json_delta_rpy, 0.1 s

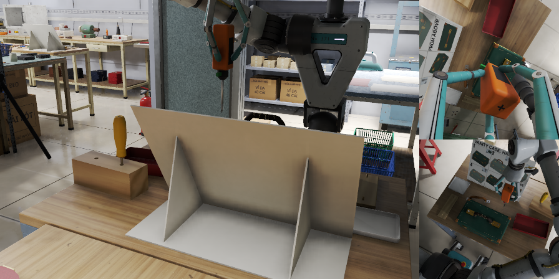R 505 -174 1110, -10 1 -100, -99 3 10, 35, tips 0 -15 196, 25 13 199, -23 15 199. Camera 1371 243 1222, -84 -43 -32, -46 89 1

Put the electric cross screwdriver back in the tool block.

{"arm": {"position": {"x": 6.6, "y": -16.3, "z": -0.3}, "grip": 0.11}}
